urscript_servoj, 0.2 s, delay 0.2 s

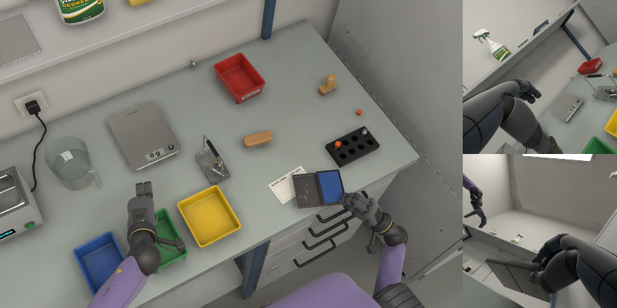R joints 1 3 46 112 127 -66 -83, 416 -381 47, 86 51 -8, 7 4 100, 10, tips 17 29 105, 26 54 106, 7 54 106. L joints 147 44 -118 114 65 -46 71, 581 151 253, 43 -13 -89, -85 26 -45, 83, tips 16 11 104, 26 -92 107, 7 -92 107. Torso joints 259. Camera 78 245 1393, 41 -26 -87, -49 -87 4
servoj([0.0237, 0.0597, 0.8016, 1.9583, 2.2202, -1.1560, -1.4416]) # right
rq_move(224) # right
set_thumb([0.017, 0.029, 0.105]) # right
set_index([0.026, 0.054, 0.106]) # right
set_middle([0.007, 0.054, 0.106]) # right
servoj([2.5709, 0.7726, -2.0583, 1.9929, 1.1265, -0.8051, 1.2308]) # left
rq_move(0) # left
set_thumb([0.016, 0.011, 0.104]) # left
set_index([0.026, -0.092, 0.107]) # left
set_middle([0.007, -0.092, 0.107]) # left
set_torso([0.259])

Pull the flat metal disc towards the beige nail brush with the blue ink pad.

servoj([-0.0058, 0.1535, 0.7562, 2.0781, 2.2176, -0.9848, -1.3421]) # right
rq_move(255) # right
set_thumb([0.020, 0.053, 0.094]) # right
set_index([0.026, 0.036, 0.098]) # right
set_middle([0.007, 0.044, 0.103]) # right
servoj([2.5694, 0.7725, -2.0588, 1.9928, 1.1250, -0.8045, 1.2315]) # left
set_thumb([0.017, 0.011, 0.104]) # left
